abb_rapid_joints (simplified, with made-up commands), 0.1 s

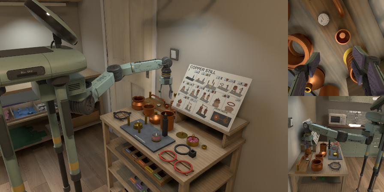R joints -35 102 87 64 -100 -98 92, 859 26 139, -1 0 -100, 85 -53 -1, 60. Torso joints 620. Base. Camera -121 -1011 715, 56 74 -38, 80 -61 0
MoveAbsJ [-35.0,101.6,87.4,63.8,-99.9,-97.8,92.1], v10, fine, tool0;
g_MoveTo 60.2;
Set_torso [620.0];
Set_base [0.0,0.0,0.0];

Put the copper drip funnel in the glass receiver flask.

MoveAbsJ [-33.1,100.0,88.4,59.7,-98.0,-96.6,92.2], v200, fine, tool0;
Set_base [0.1,0.0,0.0];
